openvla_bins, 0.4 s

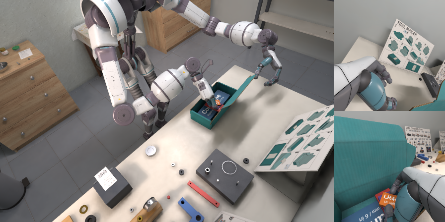R 273 -44 1124, 54 56 63, 2 74 -67, 19, tips 24 30 134, 25 84 136, 9 56 79. L 521 -173 1085, -60 80 6, -75 -59 28, 42, tips 21 -26 153, 30 -89 154, 6 -89 154. Base. Camera 907, -10 -63 -77

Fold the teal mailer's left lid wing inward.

128 128 128 128 128 128 9 128 128 128 128 128 128 128 128 128 109 145 116 129 127 128 91 128 128 128 128 128 128 128 128 128 128 128 128
